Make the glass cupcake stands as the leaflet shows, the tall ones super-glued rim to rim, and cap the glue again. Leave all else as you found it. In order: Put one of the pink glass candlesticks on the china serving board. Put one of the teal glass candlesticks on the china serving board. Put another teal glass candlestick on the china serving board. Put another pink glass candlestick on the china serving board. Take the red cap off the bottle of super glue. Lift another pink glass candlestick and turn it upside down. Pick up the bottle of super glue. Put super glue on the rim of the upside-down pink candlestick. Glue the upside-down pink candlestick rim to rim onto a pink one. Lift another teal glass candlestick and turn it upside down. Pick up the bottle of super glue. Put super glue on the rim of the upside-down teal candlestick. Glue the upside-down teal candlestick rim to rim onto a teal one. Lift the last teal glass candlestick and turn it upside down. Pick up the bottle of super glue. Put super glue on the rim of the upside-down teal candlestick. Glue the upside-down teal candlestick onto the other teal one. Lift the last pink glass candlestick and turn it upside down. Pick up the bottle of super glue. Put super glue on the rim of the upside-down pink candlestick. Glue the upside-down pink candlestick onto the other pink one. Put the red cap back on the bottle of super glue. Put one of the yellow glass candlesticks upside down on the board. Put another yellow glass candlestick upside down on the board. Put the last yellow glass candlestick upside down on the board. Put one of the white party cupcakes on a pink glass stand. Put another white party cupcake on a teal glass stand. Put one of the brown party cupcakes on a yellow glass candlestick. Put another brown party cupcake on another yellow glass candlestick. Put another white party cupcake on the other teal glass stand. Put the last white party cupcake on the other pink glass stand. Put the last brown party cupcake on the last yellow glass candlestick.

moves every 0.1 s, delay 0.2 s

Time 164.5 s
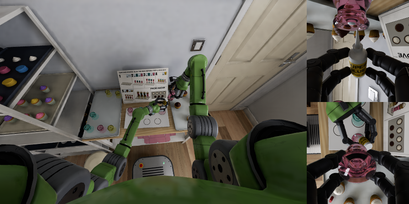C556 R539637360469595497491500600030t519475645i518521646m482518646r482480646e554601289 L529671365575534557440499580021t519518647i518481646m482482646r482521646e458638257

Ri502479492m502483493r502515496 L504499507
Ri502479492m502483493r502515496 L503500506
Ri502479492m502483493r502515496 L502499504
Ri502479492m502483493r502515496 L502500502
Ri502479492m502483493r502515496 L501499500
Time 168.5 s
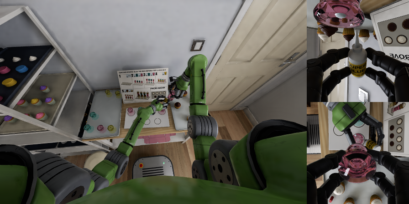C556 R539637360469595497491500600030t519475645i518521646m482518646r482480646e554601289 L530672371565534568428499569020t519517646i518481646m482482646r482520646e460638258

Ri503479492m503483493r502515496 Li499504499m499505499r499495499
Ri503479492m503483493r502515496 L499500499i499504499m499505499r499495499
Ri503479492m503483493r502515496 Li499505499m499505499r499495499
Ri503479492m503483493r502515496 Li499505499m499505499r499495499
Ri503479492m503483493r502515496 Li499505498m499505498r499495498
Ri503479492m503483493r502515496 Li499505498m499505498r499495498
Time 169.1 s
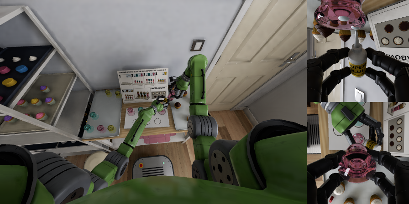C556 R539637360469595497491500600030t519475645i518521646m482518646r482480646e554601289 L530672371562534571425499566020t519517646i518481647m482482647r482520646e460637257

Ri503479492m503483493r502515496 Li499505498m499505498r499495498
Ri503479492m503483493r502515496 Li499504499m499505499r499495499
Ri503479492m503483493r502515496 Li499504499m499505499r499495499
Ri503479492m503483493r502515496 Li499504499m499505499r499495499
Ri503479492m503483493r502515496 Li499505499m499505499r499495498
Ri503479492m503483493r502515496 L500499499i499505499m499505499r499495498
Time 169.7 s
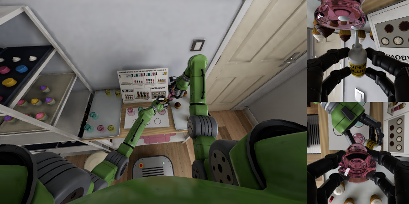C556 R539637360469595497491500600030t519475645i518521646m482518646r482480646e554601289 L530672371562534571425499566020t519517646i518481646m482482647r482520646e460637257

Ri503479492m503483493r502515496 L502500498i498505498m498505498r499495498
Ri503479492m503482493r502515496 L505500498i498505498m498505498r499495498
Ri503479492m503482493r502515496 L506500498i498505499m498505499r499495499
Ri503479492m503482493r502515496 L505499498i498504499m498505499r499495499
Ri503479492m503483493r502515496 L505499497i498504499m498505499r499495499
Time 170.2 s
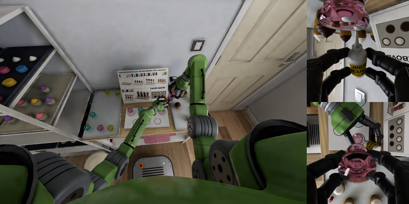C556 R539637360469595497491500600030t519475645i518521646m482518646r482480646e554601289 L532673371562534571425499566020t519517646i518481646m482482646r482520646e460637257

Ri503479492m503483493r502515496 L505499496i498505498m498505498r499495498
Ri503479492m503482493r502515496 L504499495i498505498m498505498r499495498
Ri503479492m503482493r502515496 L502499494i498505498m498505498r499495498
Ri503479492m503482493r502515496 L502499494i498504499m498505499r498495499
Ri503479492m503482493r502515496 L502499494i498504499m498505499r498495499
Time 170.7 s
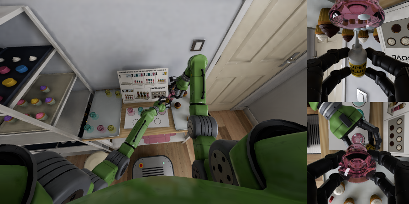C556 R539637360469595497491500600030t519475645i518521646m482518646r482480646e554601289 L534673370562534571425499566020t519517646i518481646m482482646r482520646e460637257

Ri503479492m503482493r502515496 L501499494i498504499m498505499r498495499
Ri503479492m503482493r502515496 L500499494i498504499m498505499r498495499
Ri503479492m503482493r502515496 L500499493i498504499m498505498r499495498
Ri503479492m503482493r502515496 L499499493i498504499m498505498r499495498
Ri503479492m503482493r502515496 L498499494i498505499m498505498r499495498
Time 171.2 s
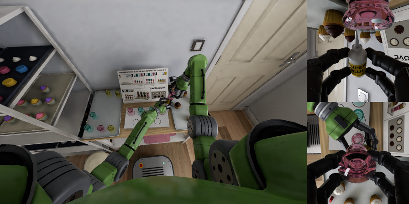C556 R539637360469595497491500600030t519475645i518521646m482518646r482480646e554601289 L535673367562534571425499566020t519517646i518481646m482482647r482520646e460637255

Ri503479492m503482493r502515496 L497499494i498505499m498505499r499495499
Ri503479492m503482493r502515496 L496499494i498505499m498505499r499495499
Ri503479492m503482493r502515496 L496499494i498504499m498505499r499495499
Ri503479492m503482493r502515496 L495498495i498504498m498505498r499495498
Ri503479492m503482493r502515496 L495499496i498504498m498505498r499495498
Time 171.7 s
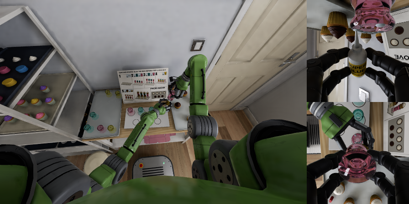C556 R539637360469595497491500600030t519475645i518521646m482518646r482480646e554601289 L534673364562534571425499566020t519517646i518481647m482481647r482520646e458637252

Ri503479492m503482493r502515496 L495499497i498504498m498505498r499495498
Ri503479492m503482493r502515496 L494500497i498504499m498505499r499495499
Ri503479492m503482493r502515496 L494499498i498504500m498505499r499495499
Ri503479492m503482493r502515496 L494499499i498504500m498505499r499495499
Ri503479492m503482493r502515496 L494499500i498505499m498505499r499495499
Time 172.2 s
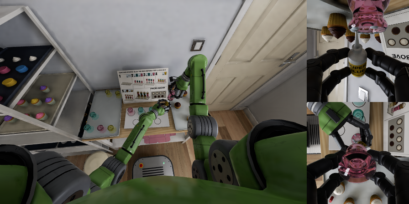C556 R539637360469595497491500600030t519475645i518521646m482518646r482480646e554601289 L531673363562534571425499566020t519517646i518481646m482481646r482520646e457638250

Ri503479492m503482493r502515496 L494500501i498505498m498505498r499495498
Ri503479492m503482493r502515496 L495499502i498504498m498505498r499495498
Ri503479492m503482493r502515496 L495499502i498504499m498505498r499495498
Ri503479492m503482493r502515496 L495499503i498504499m498505499r499495499
Ri503479492m503482493r502515496 L496499503i498504499m498505499r499495499
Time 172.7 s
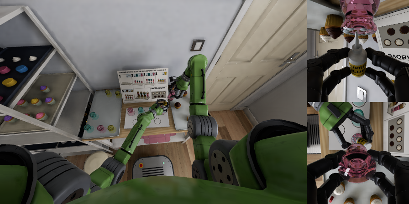C556 R539637360469595497491500600030t519475645i518521646m482518646r482480646e554601289 L528673364562534571425499566020t519517646i518481646m482482646r482520646e457638250

Ri503479492m503482493r502515496 L497499504i498504499m498505499r499495499
Ri503479492m503482493r502515496 L497499504i498504499m498505498r499495498
Ri503479492m503482493r502515496 L498499505i498504499m498505498r499495498
Ri503479492m503482493r502515496 L499499505i498504499m498505498r499495498
Ri503479492m503482493r502515496 L500499505i498504499m498505499r499495499
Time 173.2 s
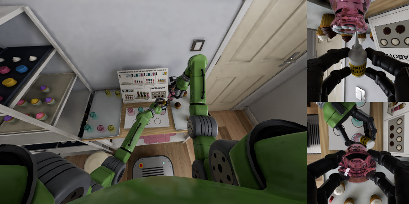C556 R539637360469595497491500600030t519475645i518521646m482518646r482480646e554601289 L527672366562534571425499566020t519517646i518481646m482482647r482520646e457638252

Ri503479492m503482493r502515496 L501499504i498504499m498505499r499495499
Ri503479492m503482493r502515496 L502499504i498504499m498505499r499495499
Ri503479492m503482493r502515496 L502499504i498504499m498505499r499495499
Ri503479492m503482493r502515496 L503499503i498504499m498505498r499495498
Ri503479492m503482493r502515496 L503500502i498504499m498505498r499495498
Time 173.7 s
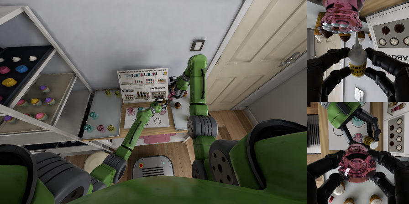C556 R539637360469595497491500600030t519475645i518521646m482518646r482480646e554601289 L527672369562534571425499566020t519517646i518481646m482481647r482520646e458638255

Ri503479492m503482493r502515496 Li498504499m498505498r499495498
Ri503479492m503482493r502515496 Li498504499m498505499r499495499
Ri503479492m503482493r502515496 Li498504499m498505499r499495499
Ri503479492m503482493r502515496 Li498504499m498505499r499495499
Ri503479492m503482493r502515496 Li498504499m498505498r499495498
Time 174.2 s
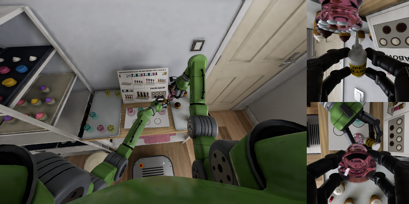C556 R539637360469595497491500600030t519475645i518521646m482518646r482480646e554601289 L528673370562534571425499566020t519517646i518481646m482481647r482520646e459638256

Ri503479492m503482493r502515496 L500498499i498504499m498505498r499495498
Ri503479492m503482493r502515496 L500497499i498504499m498505498r499495498
Ri503479492m503482493r502515496 L500495499i498504499m498505499r499495499
Ri503479492m503482492r502515496 L499493498i498504499m498505499r499495499
Ri503479492m503482492r502515496 L499491497499499499500i498504499m498505499r499495499
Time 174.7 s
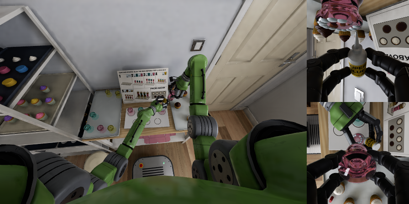C556 R539637360469595497491500600030t519475645i518521646m482518646r482480646e554601289 L528672370562534571425499566020t519517646i518481646m482482646r482520646e459638256

Ri503479492m503482493r502515496 L499491495498499497500i498504499m498505499r499495499
Ri503479492m503482493r502515496 L498492491495500494500i498504499m498505498r499495498
Ri503479492m503482493r502515496 L497493488492500492500i498504499m498505498r499495498
Ri503479492m503482493r502515496 L496494485489499490500i498504499m498505498r499495498
Ri503479492m503482493r502515496 L496494482488499488500i498504499m498505499r499495499
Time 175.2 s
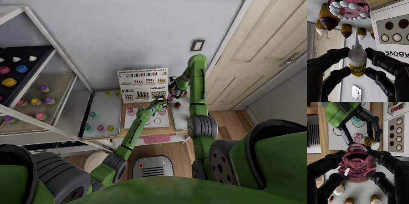C556 R539637360469595497491500600030t519475645i518521646m482518646r482480646e554601289 L528668367564534569425510565020t519517646i518481646m482482646r482520646e457637253

Ri503479492m503482492r502515496 L496495481487499486500i498504499m498505499r499495499
Ri503479492m503482492r502515496 L497495481487499486500i498504499m498505499r499495499
Ri503479492m503482493r502515496 L499496483487499487500i498504499m498505498r499495498
Ri503479492m503482493r502515496 L501498485486499488500i498504499m498505498r499495498
Ri503479492m503482493r502515496 L504498487486499489500i498504499m498505498r499495498
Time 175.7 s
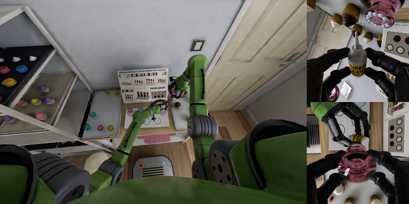C556 R539637360469595497491500600030t519475645i518521646m482518646r482480646e554601289 L527665358570534562429542557020t519517646i518481646m482482647r482520646e455637247

Ri503479492m503482492r502515496 L507500489485498489500i498504499m498505499r499495499
Ri503479492m503482492r502515496 L510500491485498489500i498504499m498505499r499495499
Ri503479492m503482492r502515496 L510501492485498489500i498504499m498505499r499495499
Ri503479492m503482493r502515496 L510502492485498490500i498503499m498505498r499495498
Ri503479492m503482493r502515496 L510501492485498490500i498503499m498505498r499495498
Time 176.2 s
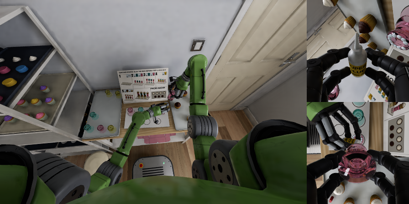C556 R539637360469595497491500600030t519475645i518521646m482518646r482480646e554601289 L531665353575536555439568539019t519517646i518482646m482482647r482520646e455636246

Ri503479492m503482493r502515496 L510501492485498490500i498503499m498505498r499495498
Ri503479492m503482492r502515496 L510502491485498490500i498503499m498505499r499495499
Ri503479492m503482492r502515496 L510501492485498490500i498503499m498505499r499495499
Ri503479492m503482492r502515496 L510501492485498490500i498503499m498505499r499495499
Ri503479492m503482493r502515496 L510501492485498490500i498503499m498505498r499495498
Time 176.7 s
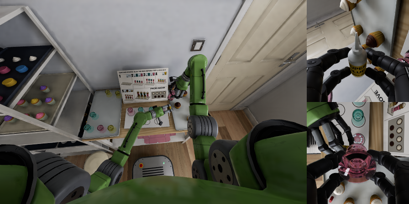C556 R539637360469595497491500600030t519475645i518521646m482518646r482480646e554601289 L536667349580536548452586515019t519517646i518482646m482482647r482520646e455635248

Ri503479492m503482493r502515496 L509502492485498490500i498503499m498505498r499495498
Ri503479492m504482493r502515496 L509503492484497491500i498503499m498505498r499495498
R499499499i503479492m504482492r502515496 L509503492484497492500i498503499m498505499r499495499
R498501499500500499500i503479492m504482492r502515496 L509503491484497492500i498503499m498505499r499495499
R496502498500500498500i503479492m504482492r502515496 L509503491483497492500i498503499m498505499r499495499
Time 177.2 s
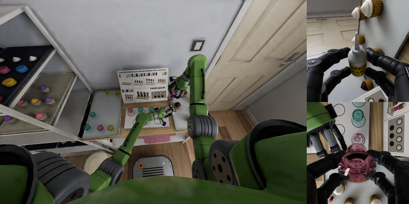C556 R539637360469595497491500600030t519475645i518521646m482518646r482480646e554601289 L541668345583536542467593487019t519517646i518482646m482482646r482520646e456634249

R492505498501500495500i503479492m504482493r502515496 L508504491483497493500i498503499m498505498r499495498
R489508497501500492500i503479492m504482493r502515496e491505497 L508504492483497494500i498502499m498506498r499494498
R485511497501500491500i503479492m504482493r502515496 L509504492483497494500i498502500m498506498r499494498
R483513497501500489500i503479492m504482492r502515496 L509503493483497493500i498502499m498505498r499494498
R483516497501500488500i503479492m504482492r502515496 L509505493483497493500i498502500m498505498r499494498
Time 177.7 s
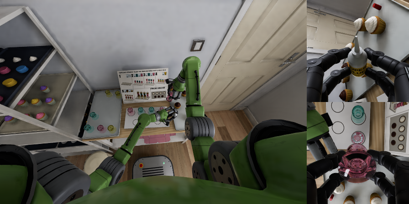C556 R535641359479598498491500600030t519475645i518521646m482518646r482480646e550604288 L546671341586537536480588456017t519516646i518483646m482482646r482520646e457633251

R484515497502500489500i503479492m504482492r502515496 L508504493483497493500i498502499m498506498r499495498
R485515497502500490500i503479492m504482493r502515496 L509504493483498493500i498501500m498506499r499495499
R486516497501500491500i503479492m504482493r502515496 L509504492484498494500i498501500m498506499r499495499
R488517497501500494500i503479492m504482492r502515496 L509505492483497494500i498501500m498506499r499494499
R490517498501500496500i504479492m504482492r502515496 L508505493483496494500i498502499m498506498r499494498
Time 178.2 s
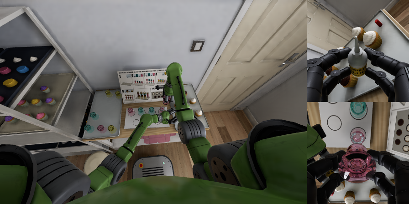C556 R527651358499600500491500600030t519475645i518521646m482518646r482480646e544610287 L551674338589536529493571430017t519515646i518483646m482482647r482520646e459633253

R493518498i504479492m504482492r502515496 L509507494483496495500i498502499m498506497r499494498
R494519498i504479492m504482493r502515496 L509508496483496496500i498502499m497506497r499494498
R496518499i504479492m504482493r502515496 L508510497483496497500i498501500m497506498r499495498
R496516499i504479492m504482492r502515496 L507511498482496498500i499501500m497506498r499495498
R497514498i504479492m504482492r502515496 L507511499482495498500i499501500m497506498r499495498
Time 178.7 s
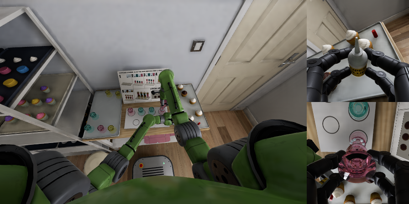C556 R524661358502600500491500600030t519475645i518521646m482518646r482480646e542615286 L556678336590537524504546411016t519515646i518483646m482482646r482520646e462632256

R498512498i504479492m504482492r502515496 L507512500483495499500i499501500m497506499r499494499
R500509499i504479492m504482492r502515496 L506513500483495499500i499501500m497506499r499494499
R501507499i504479492m504482493r502515496 L506512500484495499500i499502500m497506499r499494499
R501504499i504479492m504482493r502515496 L505512499487496499500i499502500m497506498r499494499
R500502499i504479492m504482492r502515496 L504511500490497500500i499502499m497506497r499494498
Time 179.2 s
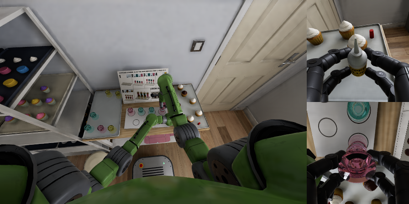C556 R523668358502600501491500600030t519475645i518521646m482518646r482480646e542618285 L560686336589542519514515402016t519515646i518483646m482482647r482520646e465631262

Ri504479492m504482492r502515496 L502510499494499500500i499501499m497506497r499494498
Ri504479492m504482492r502515496 L501508499497500500500i499501500m497506498r499494498
Ri504479492m504482492r502515496 L500505499i499501500m497506499r499495499
Ri504479492m504482493r502515496 L499503498i499501500m497506499r499495499
Ri504479492m504482493r502515496 L500501499i499501500m497506498r499495498
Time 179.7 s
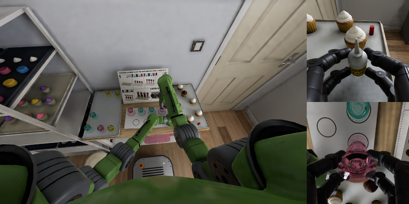C556 R523668358502600501491499600030t519475645i518521646m482518646r482480646e542619285 L561691336589543516516505401016t519515646i518483646m482482646r482520646e467631265

Ri504479492m504482492r502515496 L500500499i499501500m497506498r499494498
Ri504479492m504482492r502515496 Li499501500m497506498r499494498
Ri504479492m504482492r502515496 Li499501499m497506498r499494498
Ri504479492m504482492r502515496 L500499499500499500500i499501499m497506498r499495498
Ri504479492m504482492r502515496 L500500499500498501500i499501499m497506498r499495498
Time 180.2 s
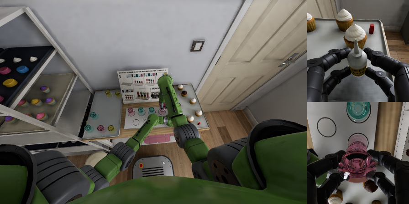C556 R523668358502600501491499600030t519475645i518521646m482518646r482480646e542619285 L561691336589543517516505401016t519515646i518483646m482482647r482520646e468631265

Ri504479492m504482493r502515496 L500501499500497503500i499501500m497506498r499495498
Ri504479492m504482493r502515496 L501501499500496505500t500501500i499500500m498505498r499495499
Ri504479492m504482492r502515496 L501501499500494506500i499500500m498505498r499495499
Ri504479492m504482492r502515496 L501501499500493506500t499500500i500502500r500497500
Ri504479492m504482492r502515496 L501501499499493506500i500502499
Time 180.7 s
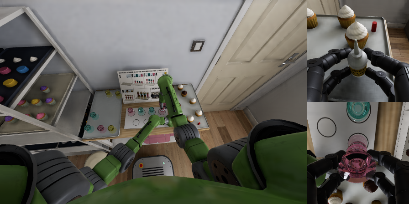C556 R523668358502600501491500600030t519475645i518521646m482518646r482480646e542619285 L561692336585549522522506403016t519516646i518484646m482482646r482520646e468630263

Ri504479492m504482492r502515496 L501501499499494506500t500499500m500504499
Ri504479492m504482492r502515496 L501501500500494506500r500496499
Ri504479492m504482492r502515496 L501502500500496504500
Ri504479492m504482492r502515496 L501501500500498502500
Ri504479492m504482493r502515496 L500501499
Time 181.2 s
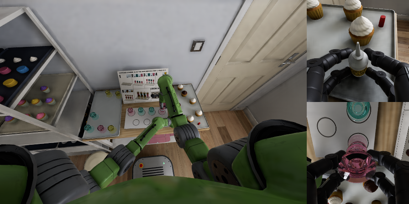C556 R523668358502600501491500600030t519475645i518521646m482518646r482480646e542619285 L562694336577557530531507405014t519515646i518485645m482482646r482521646e469627262

Ri504479492m504482493r502515496 L500501499
Ri504479492m504482492r502515496 L499502499
Ri504479492m504482492r502515496 L499502499
Ri504479492m504482492r502515496 L499502499
Ri504479492m504482492r502515496 L499503498
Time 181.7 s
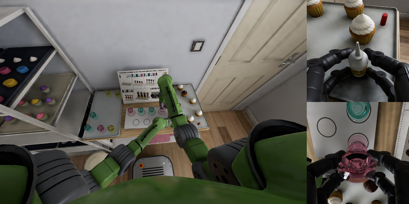C556 R523668358502600501491499600030t519475645i518521646m482518646r482480646e542619285 L562695337576557530532507406014t519515646i518485645m482482646r482521646e469627262

Ri504479492m504482492r502515496 L499499499
Ri504479492m504482492r502515496
Ri504479492m504482492r502515496
Ri504479492m504482492r502515496 L500499499
Ri504479492m504482492r502515496
